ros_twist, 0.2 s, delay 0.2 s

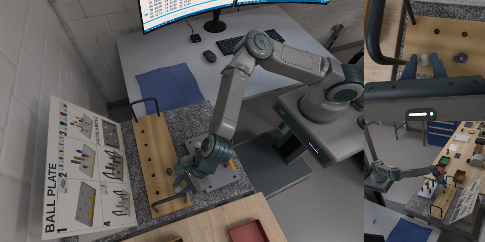R 750 72 965, 56 6 -83, 10 -100 0, 28. Camera 793 221 1643, -20 -49 -85, -92 40 -2

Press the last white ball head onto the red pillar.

twist: {linear: {x: 0.003, y: 0.002, z: -0.001}, angular: {x: 0.00, y: 0.00, z: 0.00}}
gripper: {position: 0.028}
